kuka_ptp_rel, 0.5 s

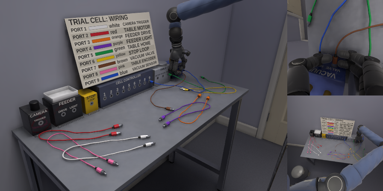R joints 78 75 -99 82 -76 -13 29, 613 -819 44, -10 -23 -97, 34 91 -25, 14, tips 0 -19 158, 15 16 160, -15 18 159. Torso joints 791. Camera 329 552 505, 33 -85 -41, -93 -36 0

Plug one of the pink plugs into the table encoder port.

PTP_REL {A1 0.62, A2 1.53, A3 0.73, A4 3.31, A5 -1.63, A6 -0.64, A7 1.75}
GRIP(19.9)
SET_thumb({thumb_x 0.0, thumb_y 0.9, thumb_z -0.1})
SET_index({index_x 0.0, index_y -1.4, index_z 0.0})
SET_middle({middle_x 0.0, middle_y -0.3, middle_z 0.0})
